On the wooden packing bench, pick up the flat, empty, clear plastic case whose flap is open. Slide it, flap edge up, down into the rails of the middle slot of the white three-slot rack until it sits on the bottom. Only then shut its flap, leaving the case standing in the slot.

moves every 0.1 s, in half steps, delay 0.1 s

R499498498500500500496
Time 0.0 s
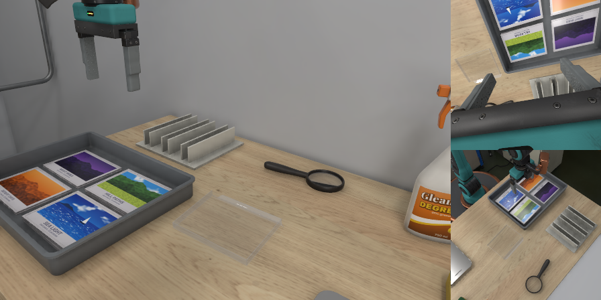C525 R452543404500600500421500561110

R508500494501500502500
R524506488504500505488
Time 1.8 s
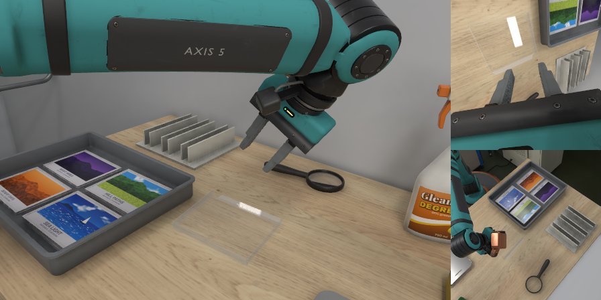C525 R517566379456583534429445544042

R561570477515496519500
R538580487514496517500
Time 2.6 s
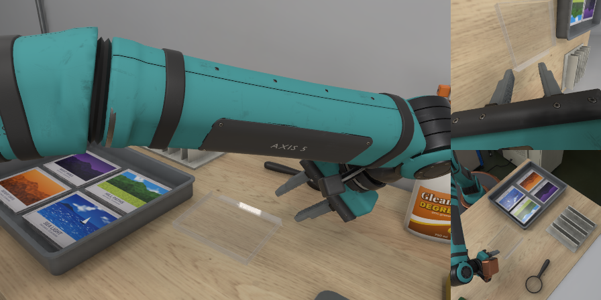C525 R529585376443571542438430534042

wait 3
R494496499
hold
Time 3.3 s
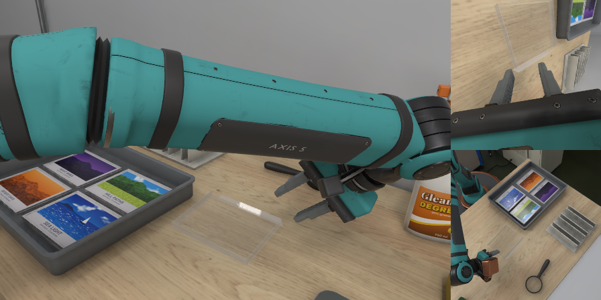C525 R529585376444571542438430535042

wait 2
R494518502
R490538503
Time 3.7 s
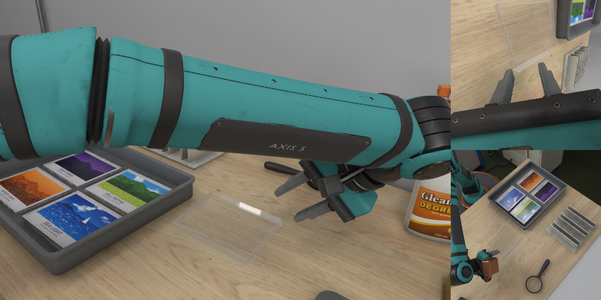C525 R529585376444571542438430535042

R487552506
R483552508
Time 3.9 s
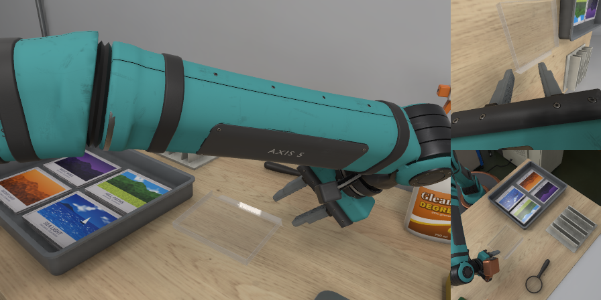C525 R529589376444571542438430535042

R480542511502500499500
R477530513
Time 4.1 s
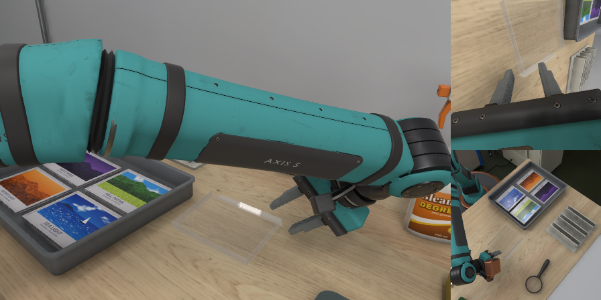C525 R527593377443571542438430535042

R474516516
R468506518
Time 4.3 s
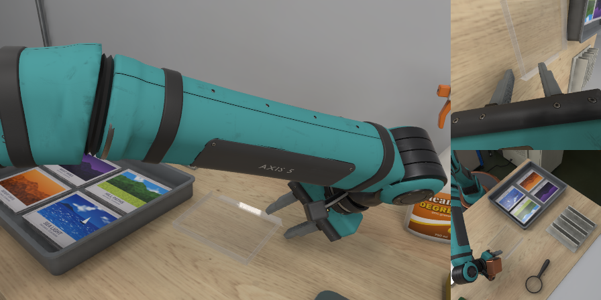C525 R526596378444571542437430534042

R456500515
R442498511500502500500
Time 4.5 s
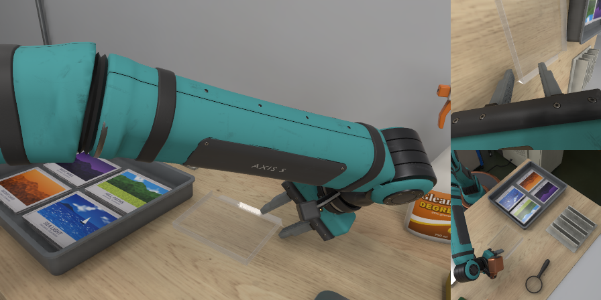C525 R523596379444571542437430534042

R434496507500506500500
R433496505501510502500
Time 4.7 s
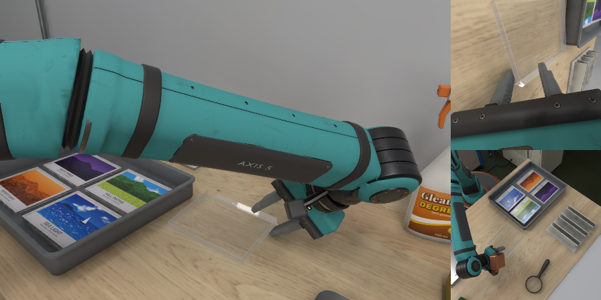C525 R520596380444571543437430534042

R448494506505506509500
R465490507510500515500
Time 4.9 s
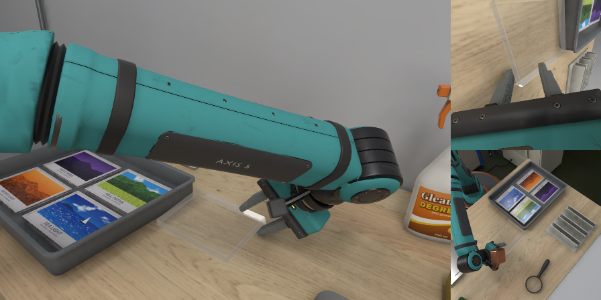C525 R514596380445571544439429536042

R481484505511494520500
R487474506508490519500
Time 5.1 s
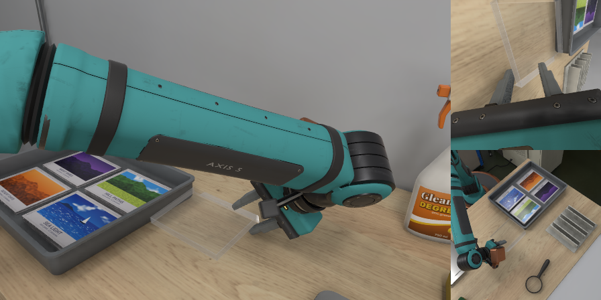C525 R511596381442567546442426534042

R484460505502486516500
R479448509497484510500
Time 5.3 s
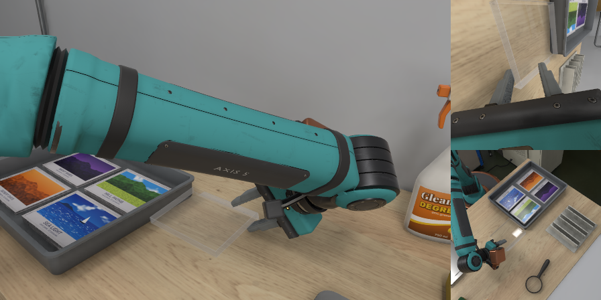C525 R511594381437563546445422531042

R472440512491484505500
R467434513488482502500
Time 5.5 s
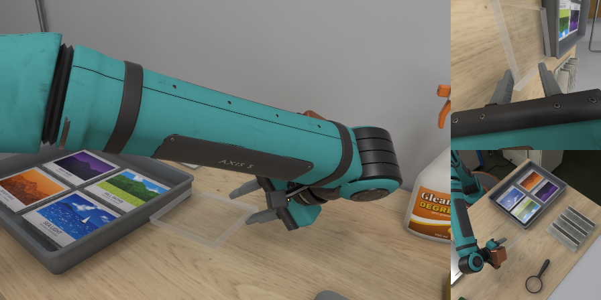C525 R509590382433561542446421529042

R461432516486484501500
R460436517486484498500
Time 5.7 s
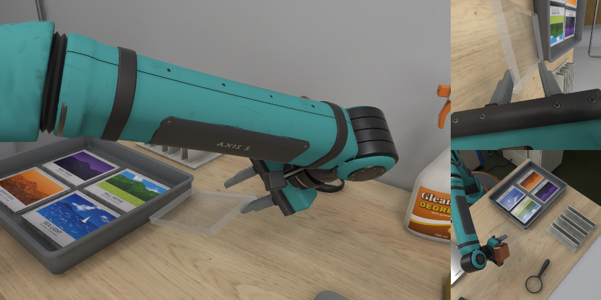C525 R507585383431563537445422529042

R467454513
hold
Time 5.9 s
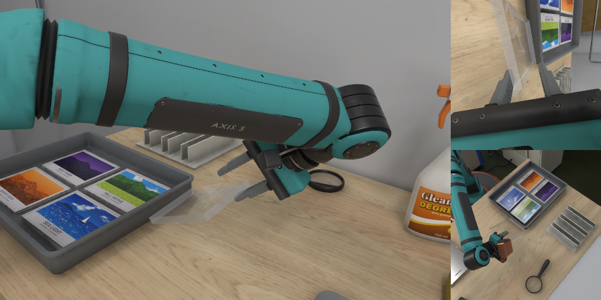C525 R504580385430564532443423530042

hold
R496496501498500501469
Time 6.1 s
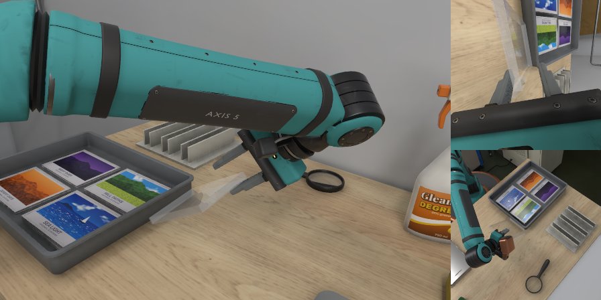C525 R502578385430565530442424530042

R497496500
hold
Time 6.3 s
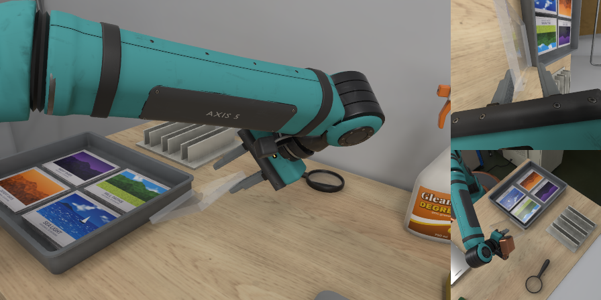C525 R502578385430565530443424531027

hold
R497498500502500499496
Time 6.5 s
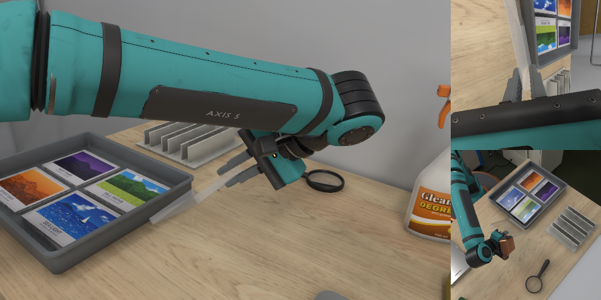C525 R502578385430565530443424531014

hold
R497498500502500499496
hold
